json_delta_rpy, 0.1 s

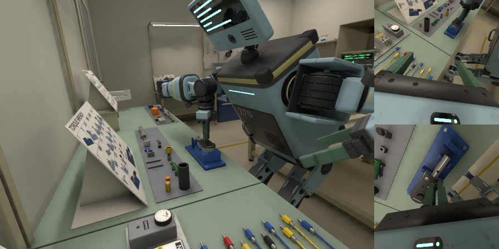R 314 -42 84, 0 -2 -100, -67 -74 1, 7. L 274 405 195, 34 -75 -58, -91 -41 0, 110. Base. Camera 631 651 368, -31 -91 -28, -94 34 -6

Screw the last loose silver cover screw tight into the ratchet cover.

{"right": {"position": {"x": -0.7, "y": 0.6, "z": 0.0}, "rotation": {"roll": 0.4, "pitch": -0.2, "yaw": -0.2}, "grip": 0.19}}
